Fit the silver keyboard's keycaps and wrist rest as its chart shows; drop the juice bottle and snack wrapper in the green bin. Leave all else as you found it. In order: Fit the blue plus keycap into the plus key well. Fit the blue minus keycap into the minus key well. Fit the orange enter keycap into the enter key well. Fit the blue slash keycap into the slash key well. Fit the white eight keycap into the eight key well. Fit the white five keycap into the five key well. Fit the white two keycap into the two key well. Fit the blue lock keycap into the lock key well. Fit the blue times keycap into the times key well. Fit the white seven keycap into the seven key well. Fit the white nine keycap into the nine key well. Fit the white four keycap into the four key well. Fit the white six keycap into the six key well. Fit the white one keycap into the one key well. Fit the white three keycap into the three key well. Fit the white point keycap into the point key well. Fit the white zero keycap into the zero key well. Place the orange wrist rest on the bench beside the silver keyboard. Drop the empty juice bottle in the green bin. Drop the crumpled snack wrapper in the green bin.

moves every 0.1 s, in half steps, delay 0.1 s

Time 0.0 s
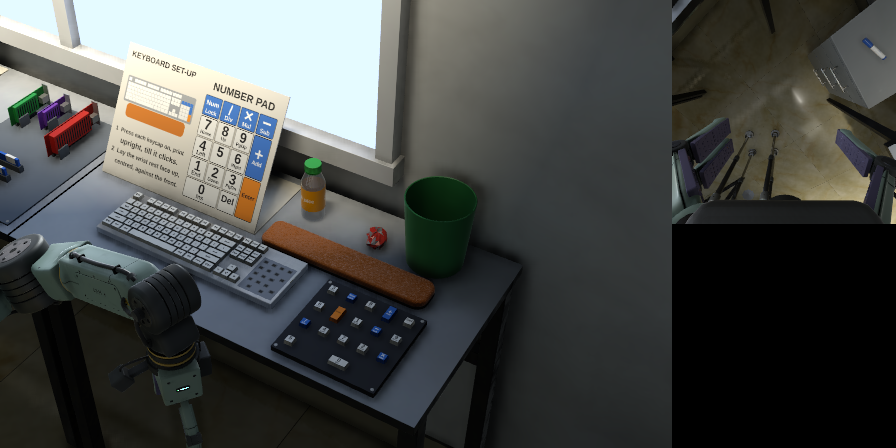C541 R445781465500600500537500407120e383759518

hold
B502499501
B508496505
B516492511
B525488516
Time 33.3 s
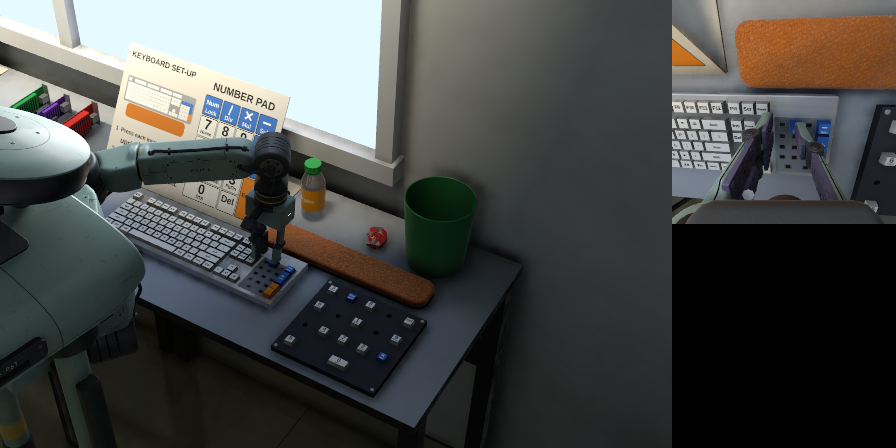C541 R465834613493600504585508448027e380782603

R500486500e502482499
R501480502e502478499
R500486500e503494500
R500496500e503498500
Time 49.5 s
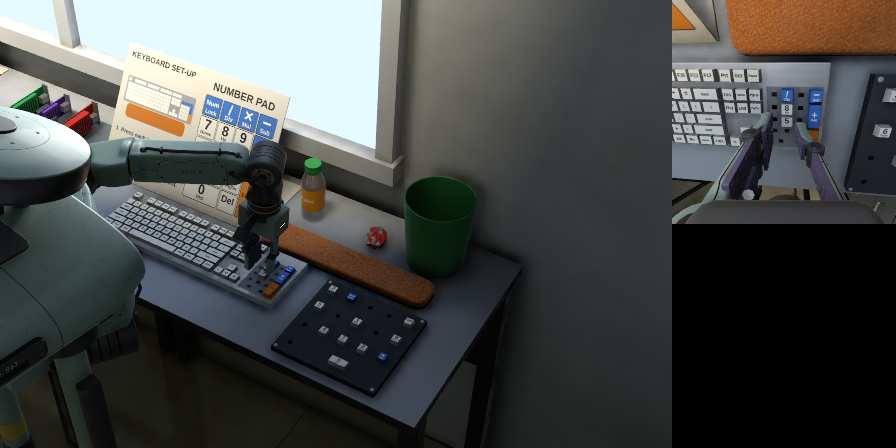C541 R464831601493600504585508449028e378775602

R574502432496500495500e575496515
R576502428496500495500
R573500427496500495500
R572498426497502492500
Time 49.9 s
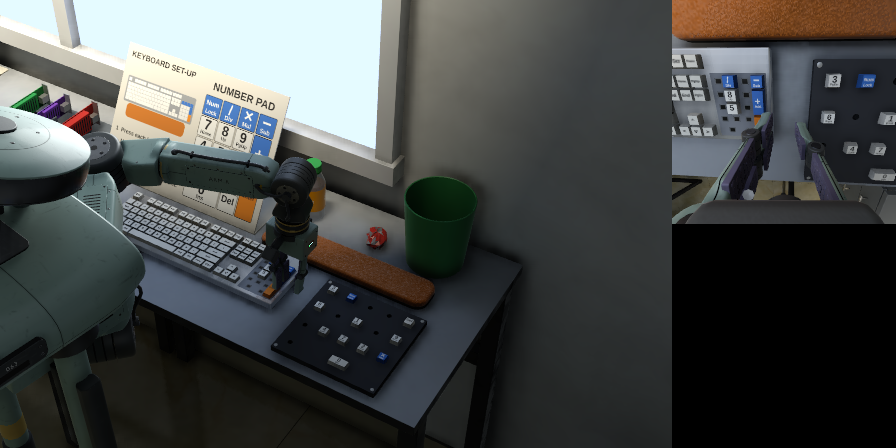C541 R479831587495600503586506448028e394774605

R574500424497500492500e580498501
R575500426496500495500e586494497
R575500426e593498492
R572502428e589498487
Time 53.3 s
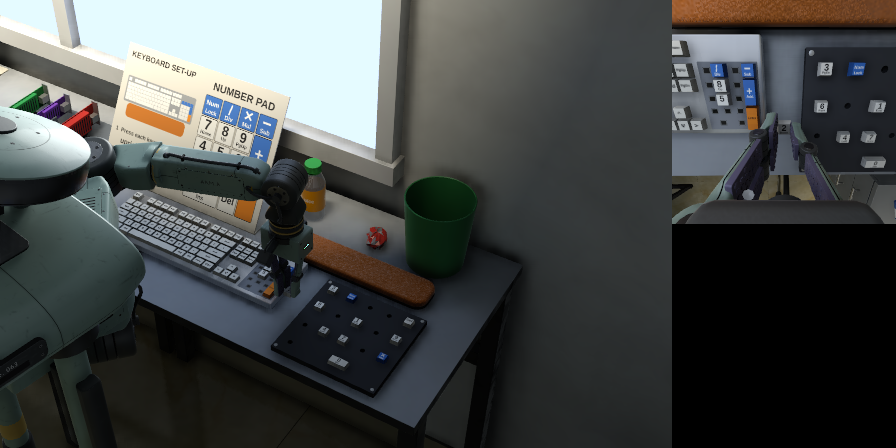C541 R474830587501600499585499448015e385777604

R442512549
R463520531
R483520515
hold
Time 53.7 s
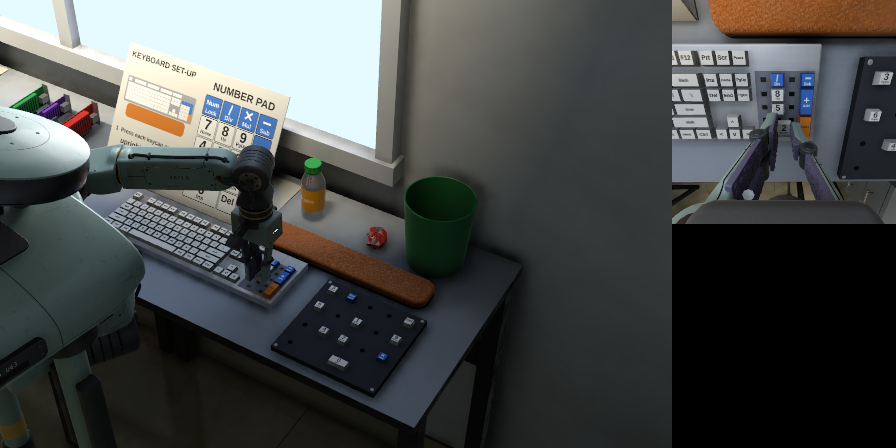C541 R462833598500600500585500448015e372779600

hold
R500500500
hold
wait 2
R501504502
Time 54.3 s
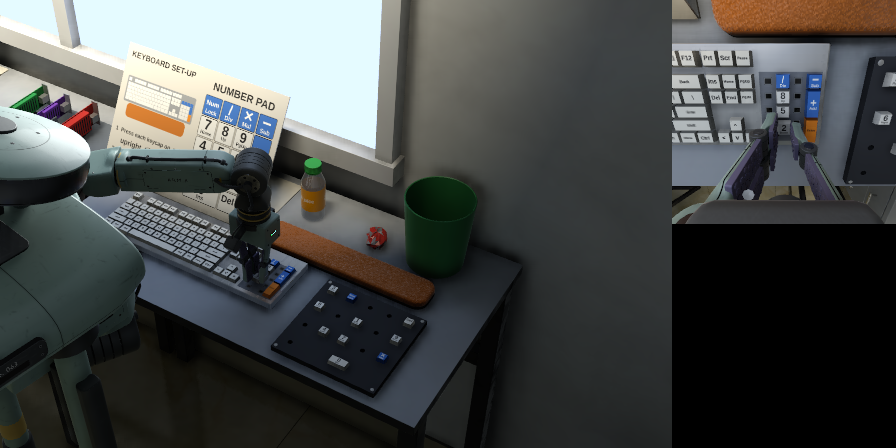C541 R461834598500600500585500448015e371780599

R500508503
R500508503
hold
hold
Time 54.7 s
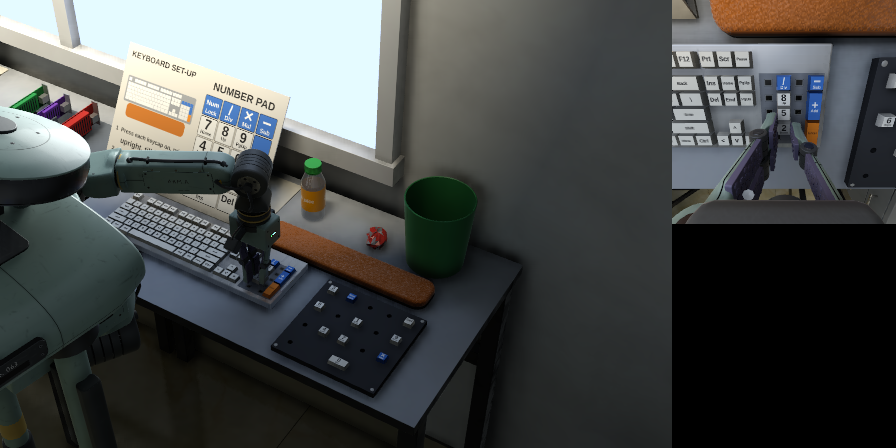C541 R461835599500600500585500448015e371781599

hold
hold
R500500500500500500514
R500500500500500500512
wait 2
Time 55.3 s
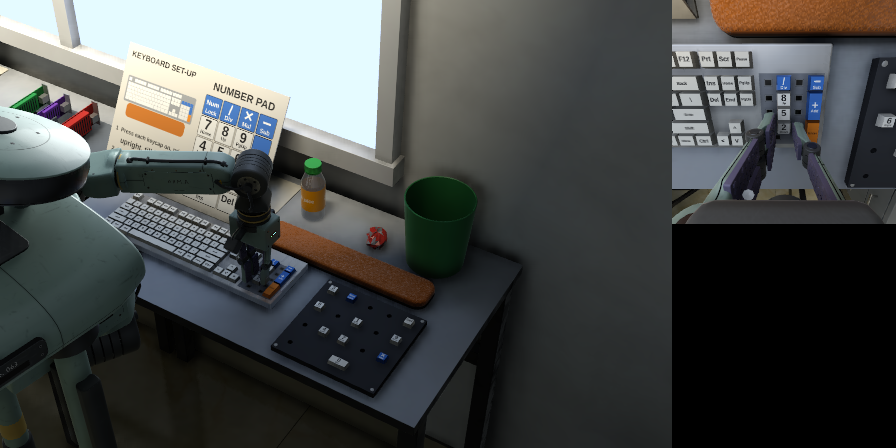C541 R461835599500600500585500448025e371781599

hold
hold
R498496501501500502500
R496488505504500505500
R493488510506500508500
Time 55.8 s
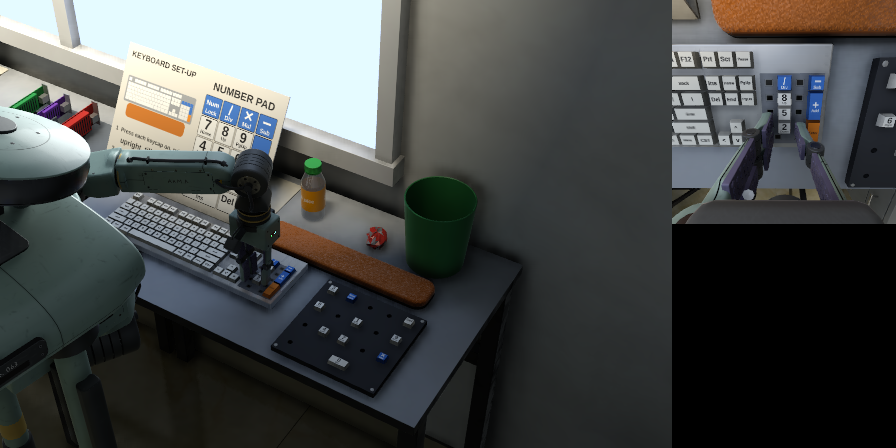C541 R461835599499600501585501448027e371780599

R485494513505500511500
R483504510504500509500
R491514504
R497508500
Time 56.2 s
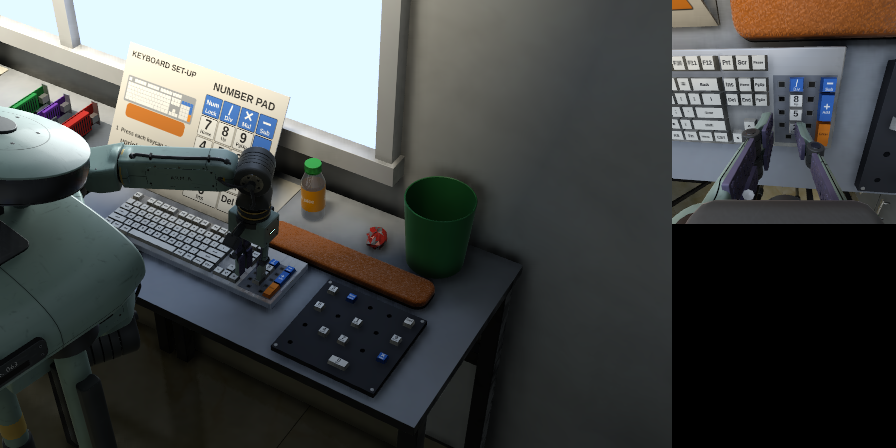C541 R458834601493600504585508448027e372777600

R500488500
R502480499
hold
R500496500
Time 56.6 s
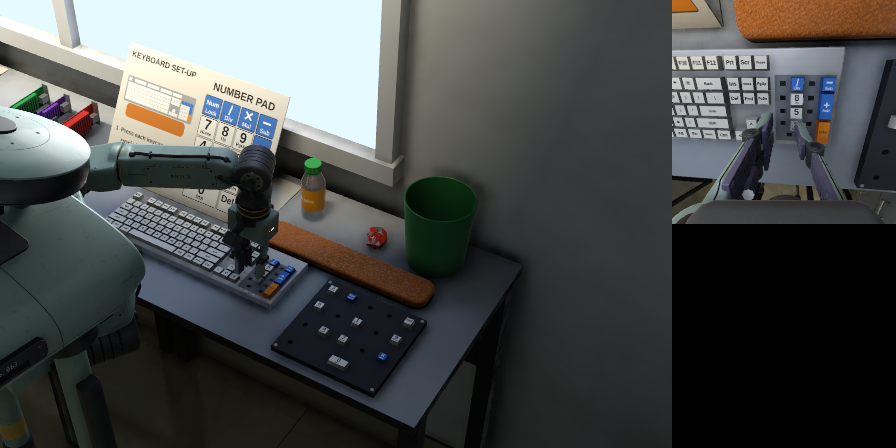C541 R458832601493600504585508448027e372777600

hold
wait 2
R510496497
R525494494e523490508
R548496488e548488515
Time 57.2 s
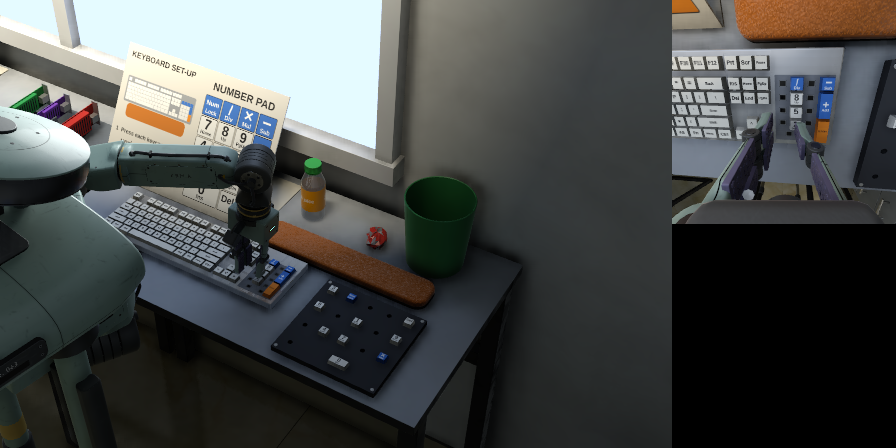C541 R458832601493600504585508448027e373776600

R570498481498500497500e566494519
R590498477496500495500
R600498474497500492500
R604500474496500491500
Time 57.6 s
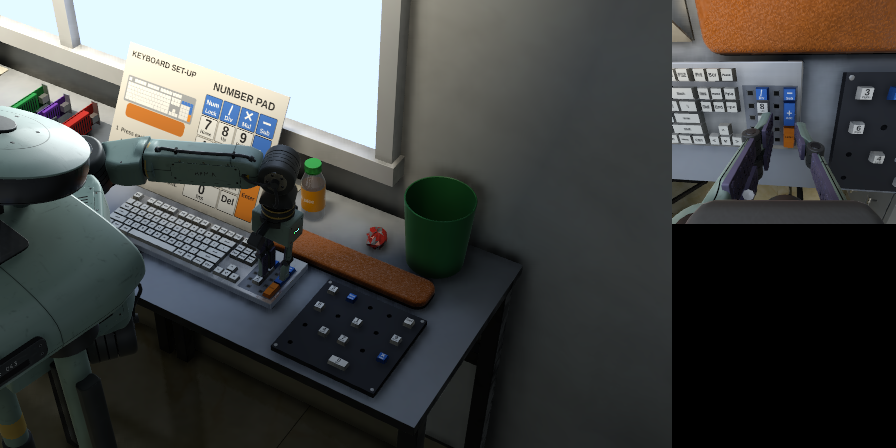C541 R473831597494600503585506448027e386775604

R604502474496500491500e587504508
R602504473
R596506472
R578516478500500497500
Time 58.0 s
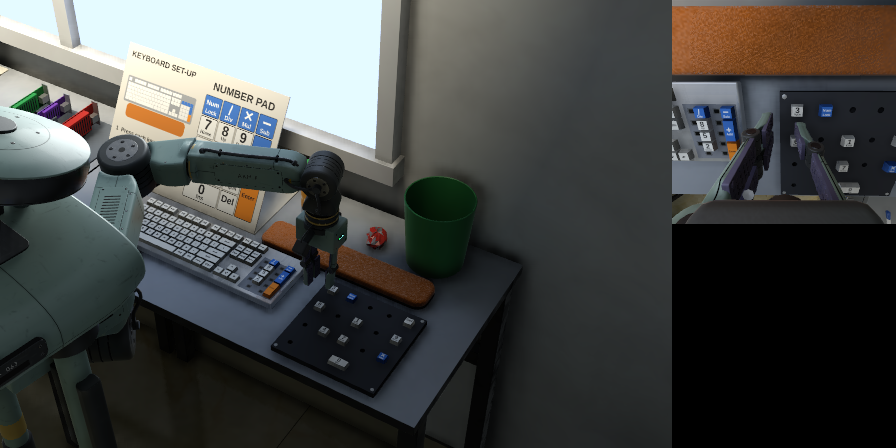C541 R495831592499600500585501448027e406776606

R557526486
R530528493
R508524497e503506500
R498514501
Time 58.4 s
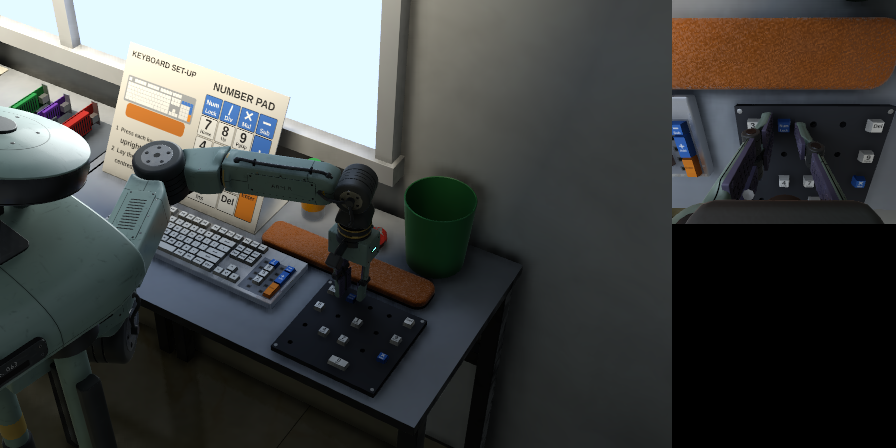C541 R508836588499600500585501448027e419779605

hold
hold
hold
hold
R499500498500500500484
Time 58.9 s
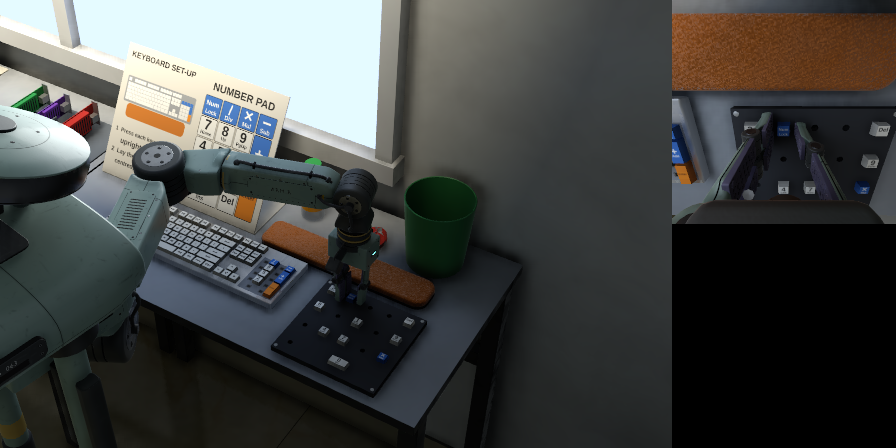C541 R507837588500600500585500448027e419779605

hold
R500500500
hold
hold
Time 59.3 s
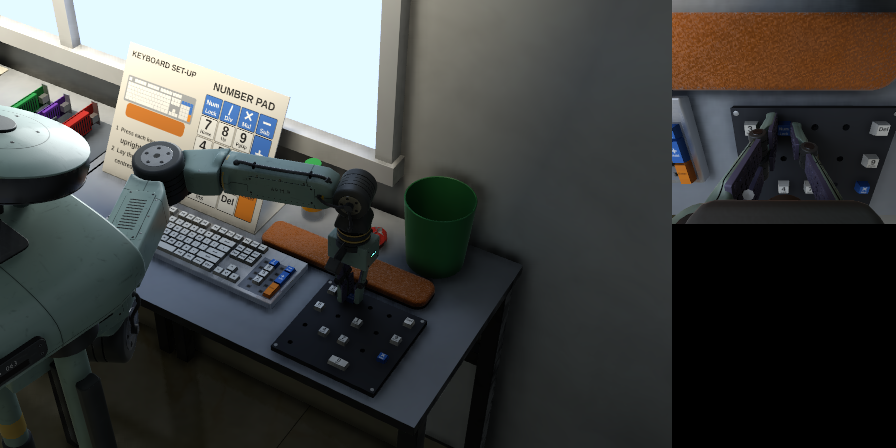C541 R507837588500600500585500448016e419779605

hold
R500494500
R500484500
R490474507
R476468518
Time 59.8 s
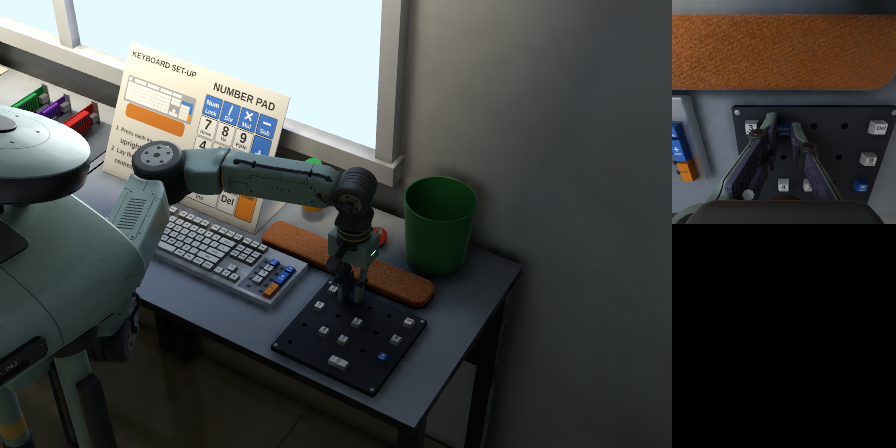C541 R507836588500600500585500448016e419778605

R453470531
R427482546e422492505
R410494553e405496502
R406500554e402502497
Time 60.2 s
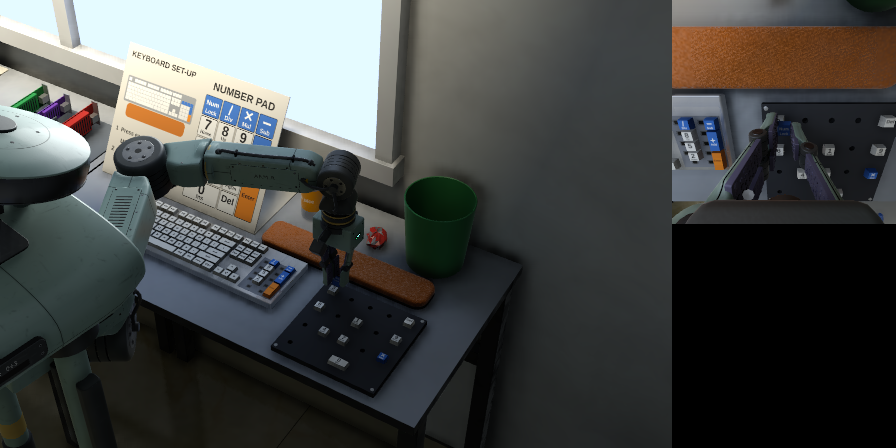C541 R500831593500600501585500448016e408776606

R404500552e405506492
R406500554e409504487
R414500552
R425504547
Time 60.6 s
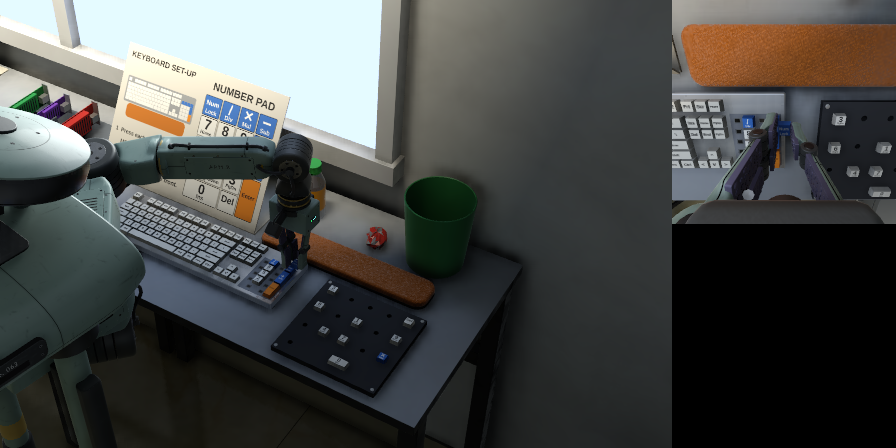C541 R477830606501600500585500448016e387777604

R443512537
R464518521
R486516508
hold
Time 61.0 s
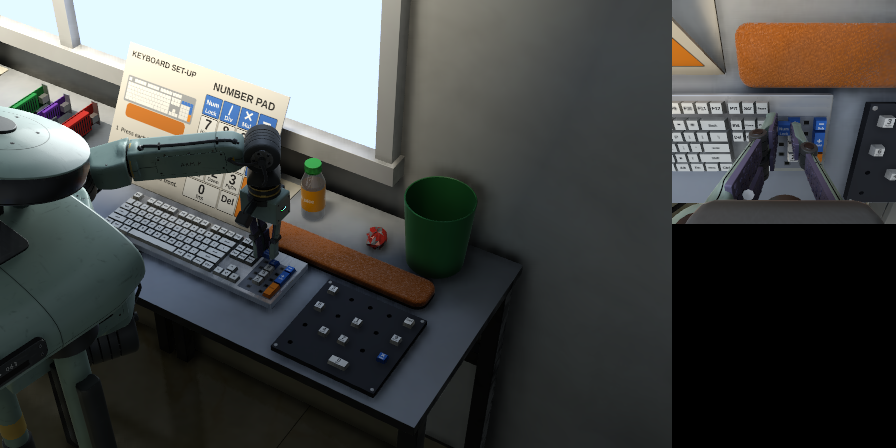C541 R465832614500600500585500448016e376780601

R500502500
hold
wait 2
R499506498
R499510498
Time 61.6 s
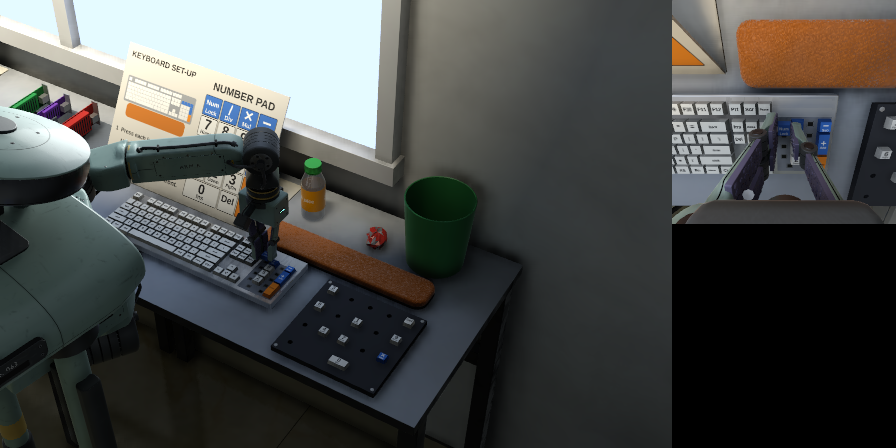C541 R464833614500600500585500448016e375780601

hold
R500502500
hold
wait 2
R500500500500500500514
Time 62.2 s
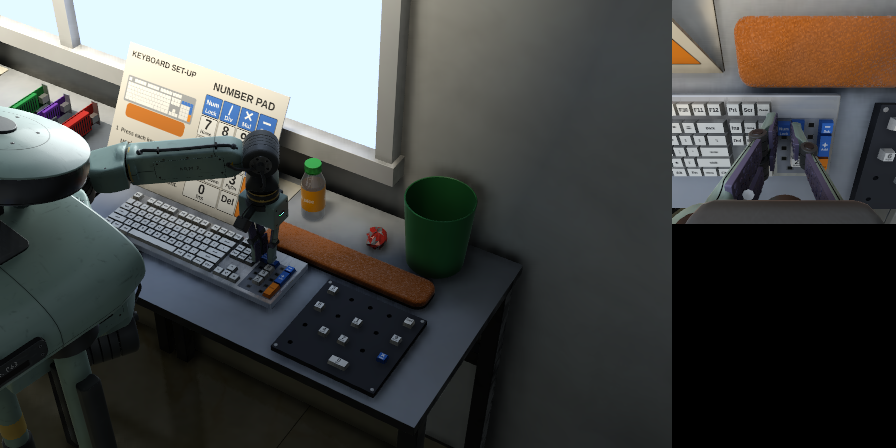C541 R464835614500600500585500448016e375781601

R500500500500500500512
hold
hold
R498496501501500502500
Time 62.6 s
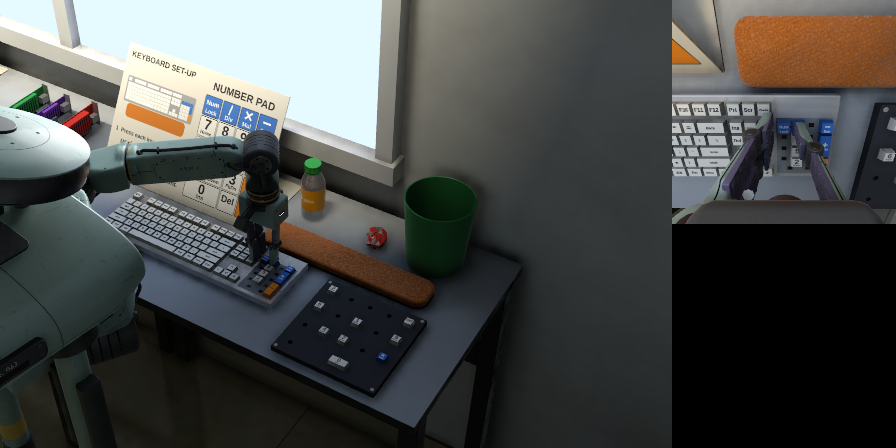C541 R464835614500600500585500448028e375781601

R497490502504500505500e506482501
R492490506504500509500e508478501
R485494511505500511500e507476500
R485504511504500509500e502486499
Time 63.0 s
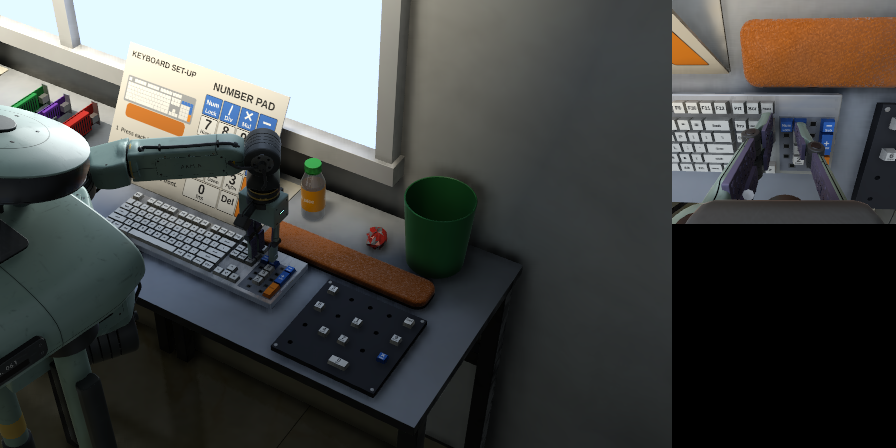C541 R463833614496600502585504448028e376778601

R492514506e500500500
R498508501501500502500e501506502
R500486500e500494500
R500480500
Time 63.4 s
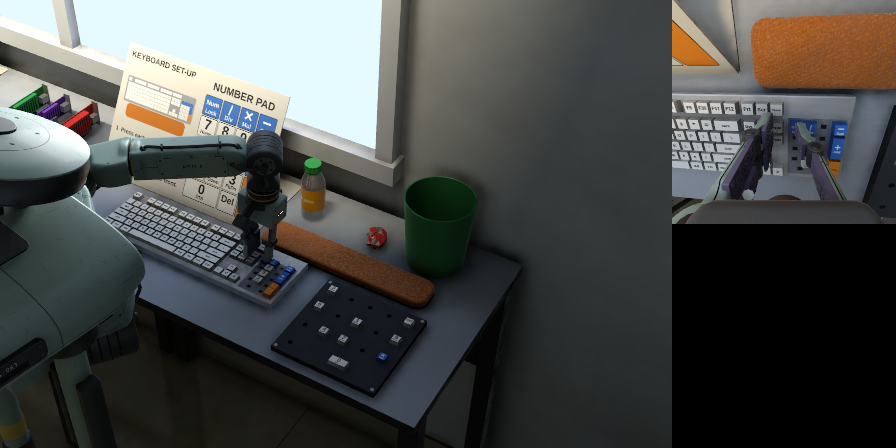C541 R461834616492600504585509448028e376777601

R500486500
hold
hold
hold
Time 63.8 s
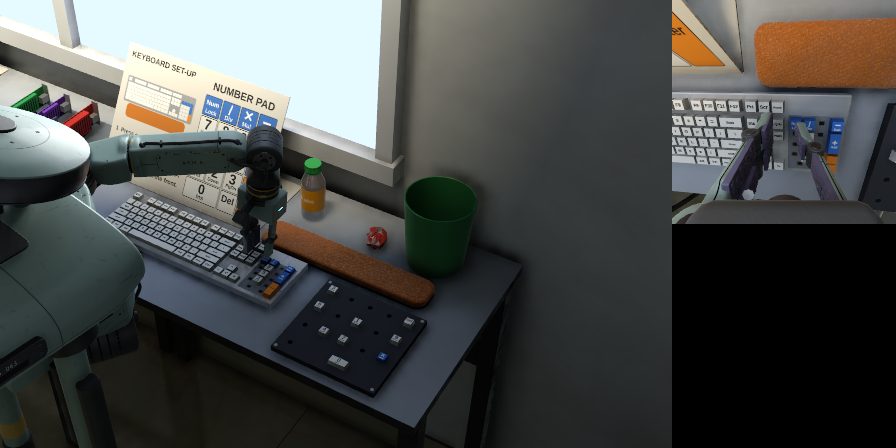C541 R461832616492600504585509448028e377776601

hold
R507496493
R516494478
R536496457
R553498440499500498500e543494511
